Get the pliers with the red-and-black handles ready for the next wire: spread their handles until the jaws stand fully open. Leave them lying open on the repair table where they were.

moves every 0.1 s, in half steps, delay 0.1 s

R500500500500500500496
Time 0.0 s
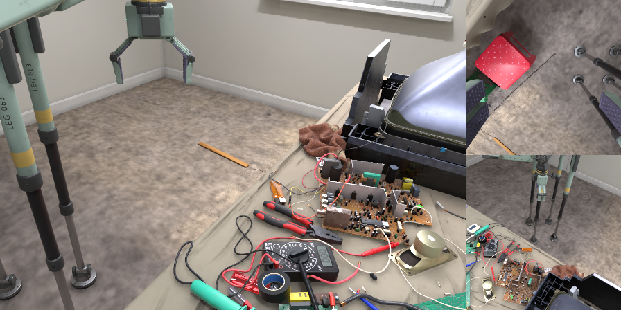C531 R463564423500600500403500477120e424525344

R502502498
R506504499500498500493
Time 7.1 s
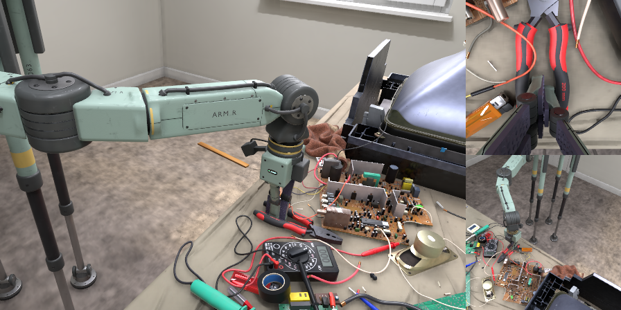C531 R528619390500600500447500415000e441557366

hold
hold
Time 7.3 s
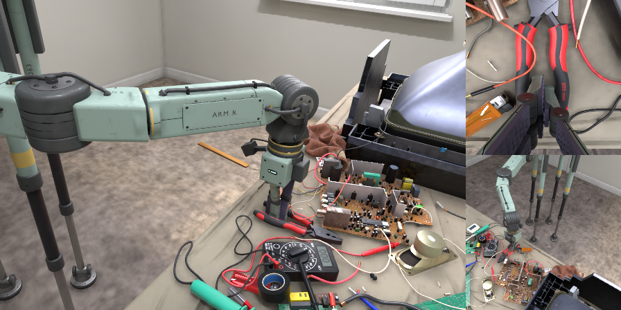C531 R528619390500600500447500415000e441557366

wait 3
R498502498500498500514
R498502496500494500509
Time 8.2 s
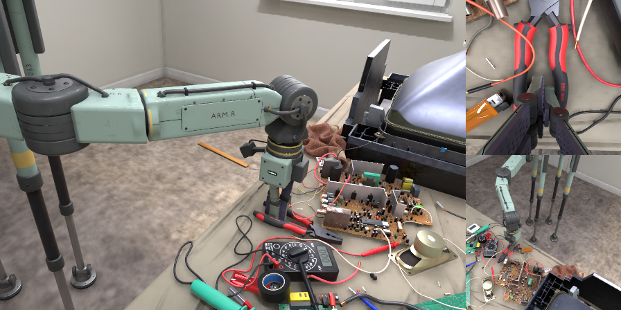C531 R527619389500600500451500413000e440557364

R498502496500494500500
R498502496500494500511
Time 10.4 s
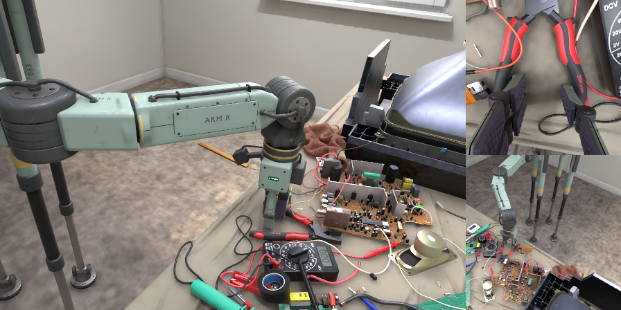C531 R525617384500600500469500405041e438557359

R500500500500498500504
R500500498500496500508
R500500496500494500500
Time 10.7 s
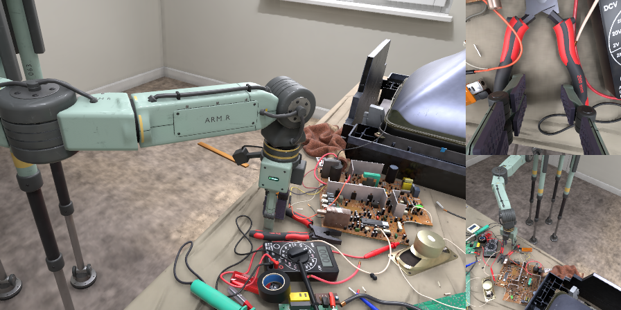C531 R525617384500600500470500405042e438557359

R498500496500494500507
R498502496500494500500
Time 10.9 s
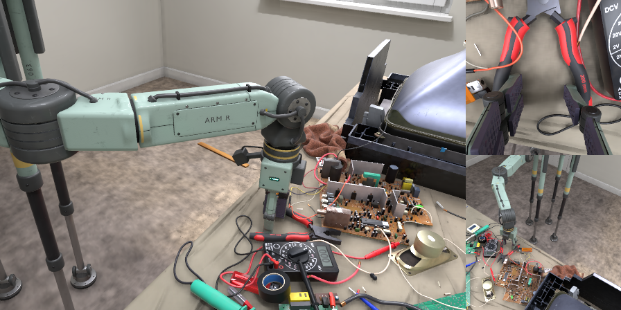C531 R525617384500600500471500404049e438557359

R498502496500494500500
hold
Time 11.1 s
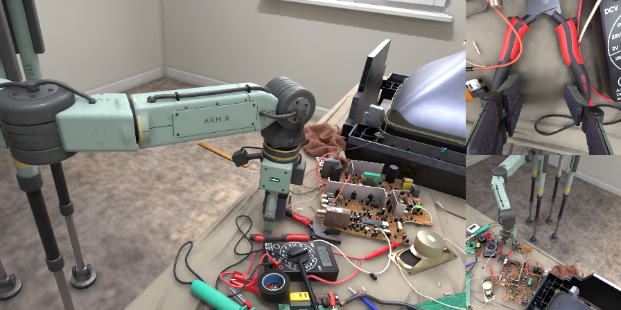C531 R525617384500600500474500404052e438557358

hold
R500500500
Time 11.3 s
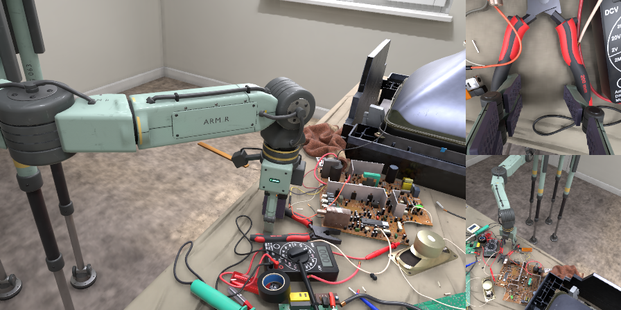C531 R525618383500600500475500403052e438557358

hold
R500500500500500500504
hold
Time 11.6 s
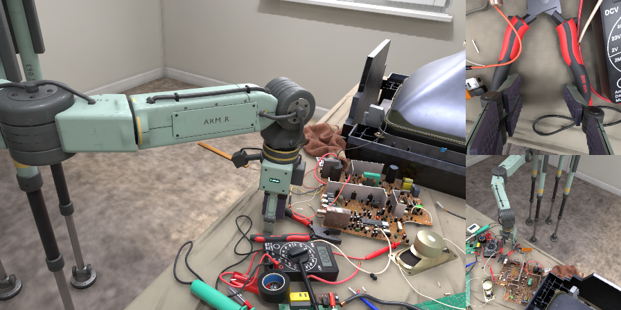C531 R525618383500600500475500403052e438557358

hold
hold
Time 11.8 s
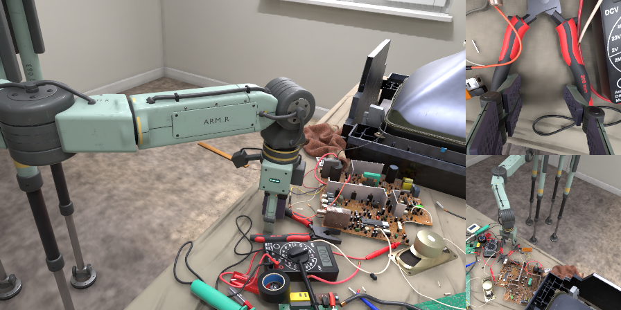C531 R525618383500600500475500403054e438557358

R500500500500500500504
hold
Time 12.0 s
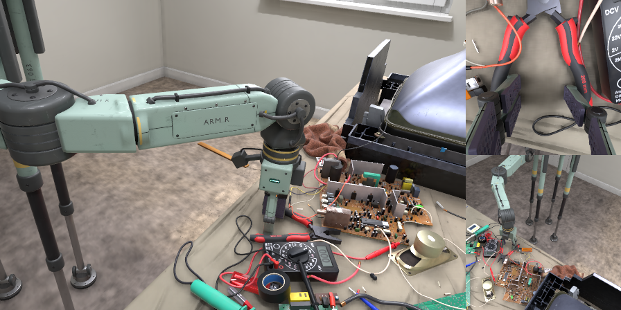C531 R525618383500600500475500403055e438557358

hold
R500498500
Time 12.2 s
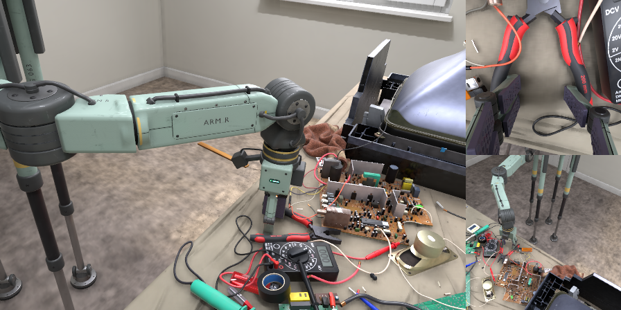C531 R525618383500600500475500403058e438558358

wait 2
R500498500500500500490
R500498500500500500490
R500498500500500500490
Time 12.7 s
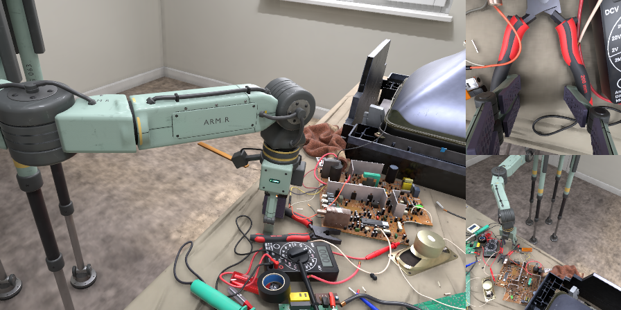C531 R525618383500600500475500403057e438557358

R500500500500500500493
hold
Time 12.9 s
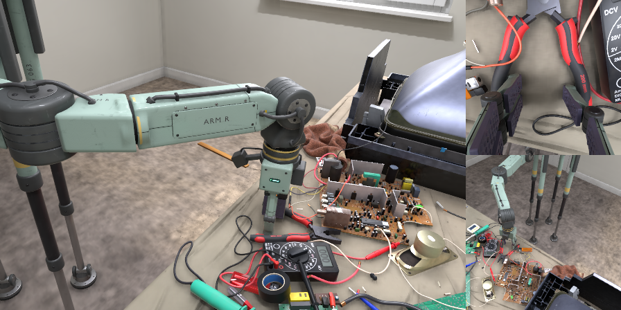C531 R525617383500600500475500403049e438557358

hold
R500502500500500500488
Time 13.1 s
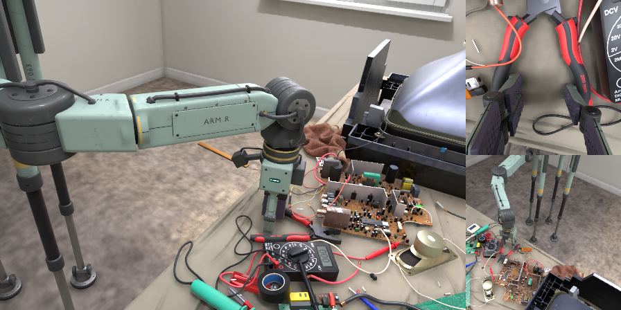C531 R525617383500600500475500403049e438557358

hold
hold
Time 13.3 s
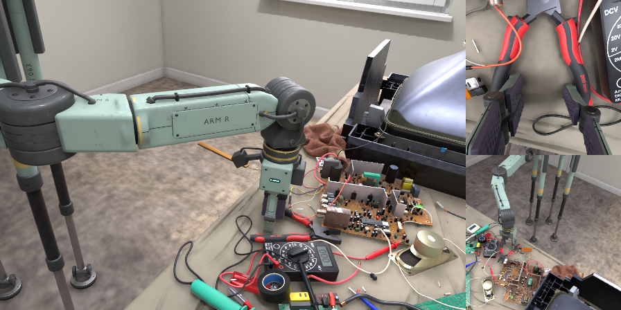C531 R525618383500600500475500403046e438557358

hold
R500498500500500500497
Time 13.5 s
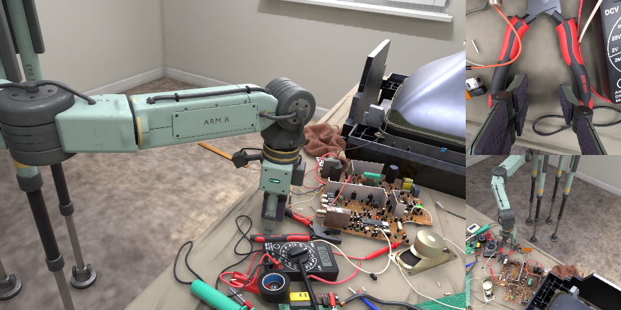C531 R525618383500600500475500403037e438557358

R500496500
R500492500
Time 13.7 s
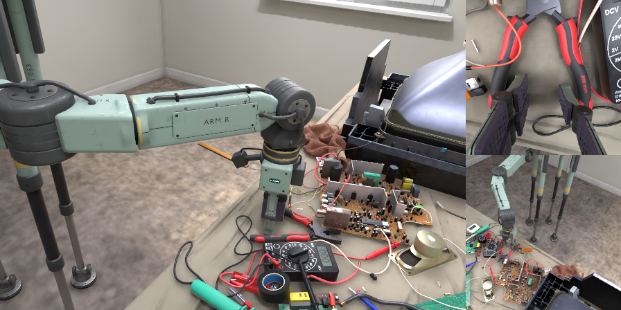C531 R525618383500600500475500403034e438557358

R500488500
R500482500
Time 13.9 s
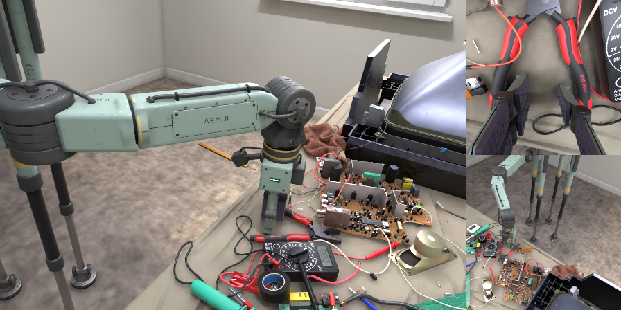C531 R525617383500600500475500403034e438557358

R500474500
R498466500
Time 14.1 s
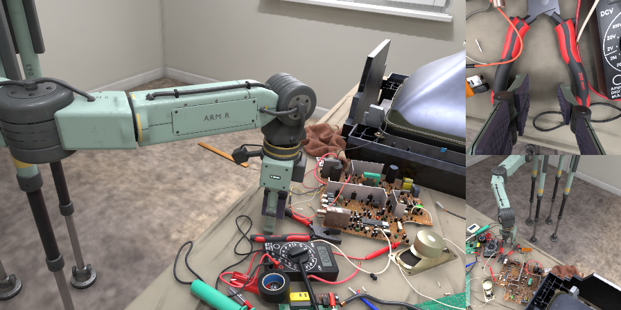C531 R525615383500600500475500403034e438556358

R496462500e500474498
R494458501500500500513
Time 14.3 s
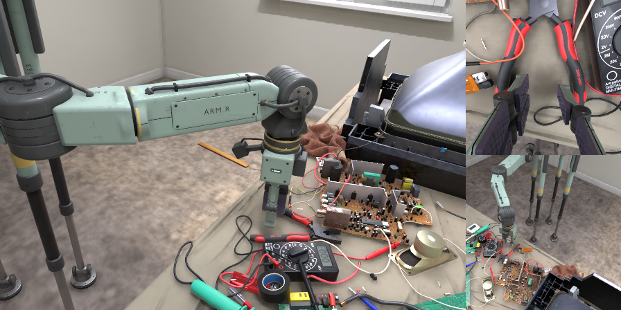C531 R525612383500600500475500403034e438555358

R492456501
R490454503500500500524
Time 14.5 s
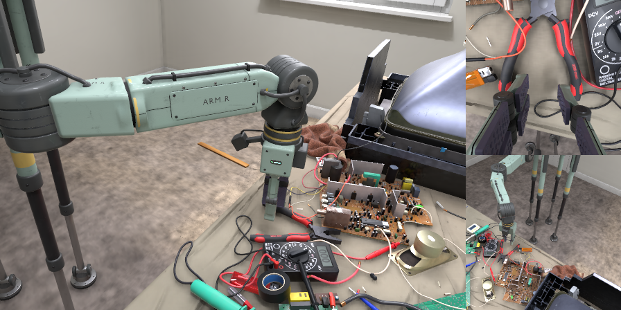C531 R524607383500600500475500403034e437552357

R490452501
R488452503500500502524
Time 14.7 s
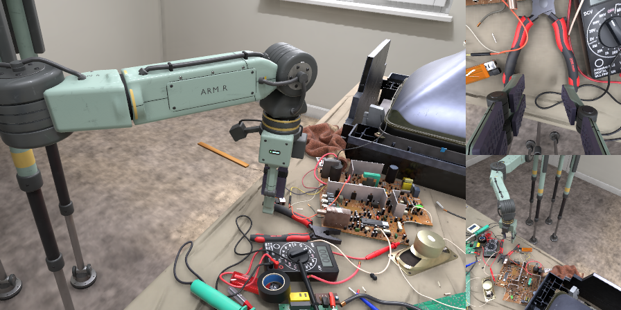C531 R523603384500600500475500403047e437550356

R488454503
R488456503500500500519
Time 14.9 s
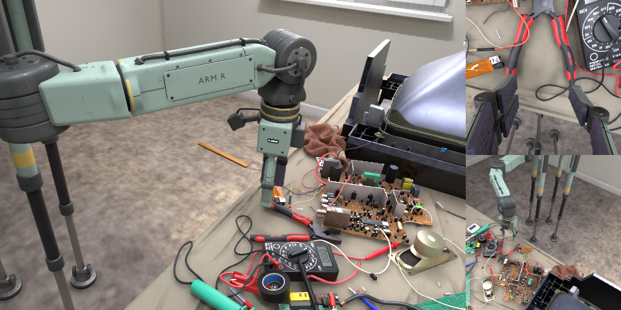C531 R522598384500600500475500403065e437547356

R488462503
R488466503500500500521e495476493
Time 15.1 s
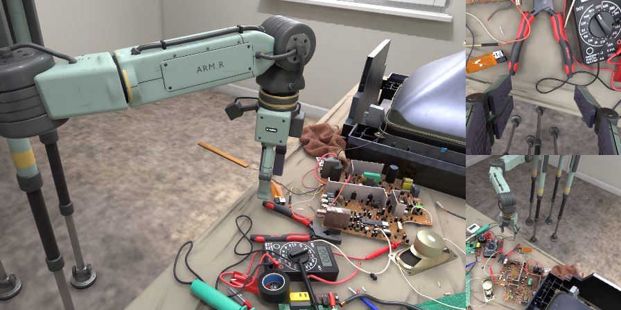C531 R521593384500600500475500403075e436545355

R490472503
R492476503500500502518
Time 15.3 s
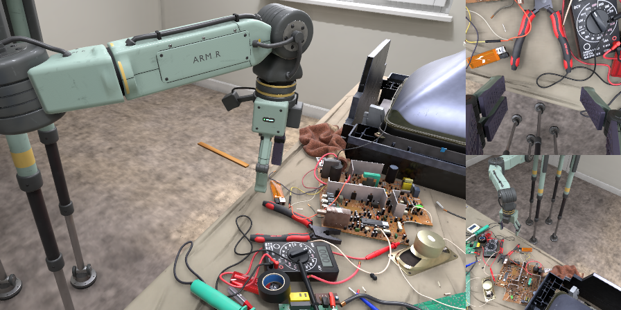C531 R519589385500600500475500403090e435543354

R494480503
R496486502500500500521
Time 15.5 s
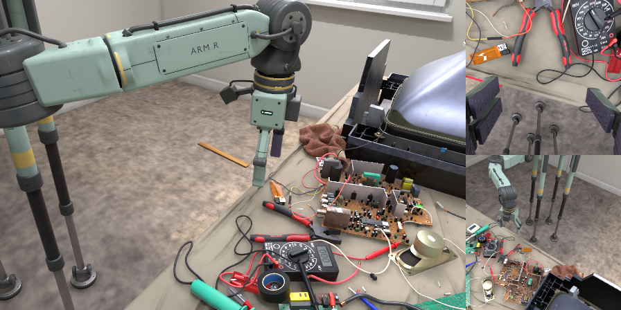C531 R518587385500600500475500403099e435541354

R496492500
R498496500
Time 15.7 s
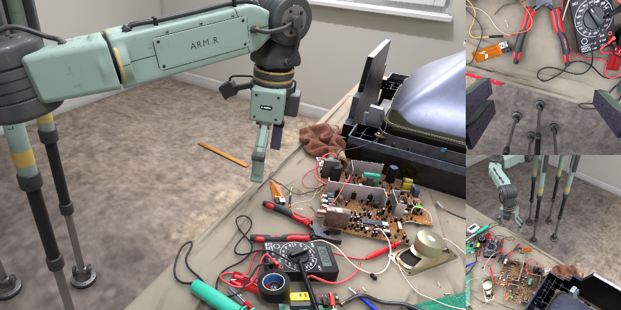C531 R518585385500600500475500403113e435541354

hold
hold
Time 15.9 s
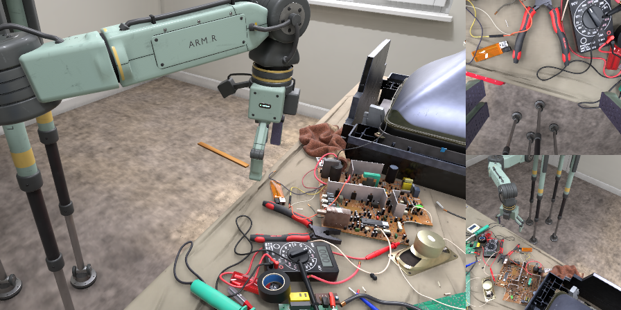C531 R518584385500600500475500403120e434541354

hold
hold
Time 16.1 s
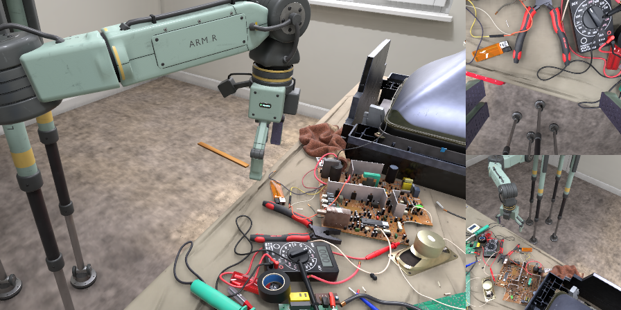C531 R518584385500600500475500403120e435540354

hold
hold
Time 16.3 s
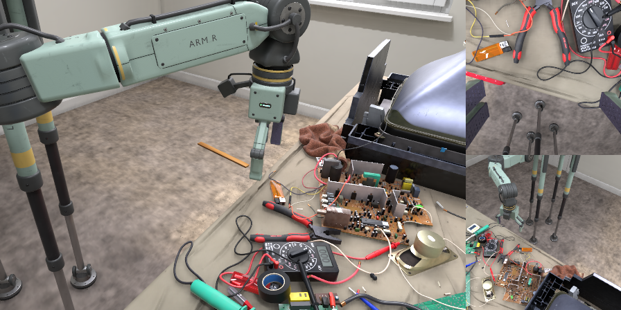C531 R518584385500600500475500403120e435540354

hold
hold
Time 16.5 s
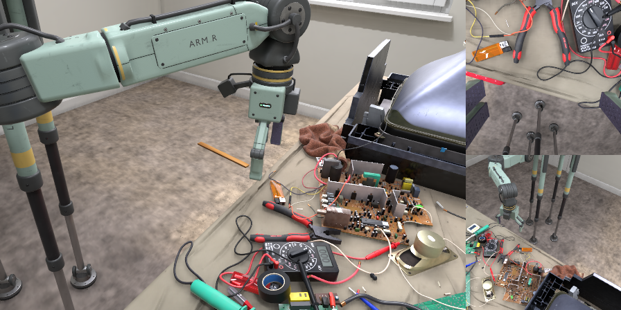C531 R518584385500600500475500403120e435540354

hold
hold
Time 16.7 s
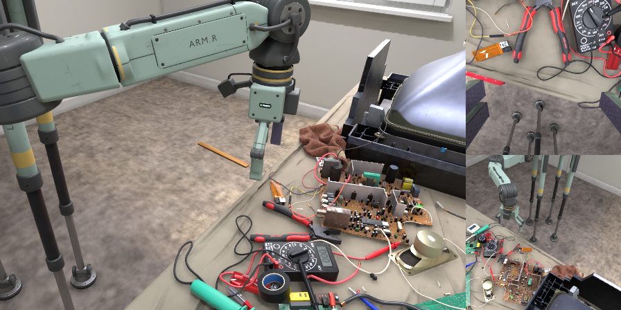C531 R518584385500600500475500403120e435540354

done
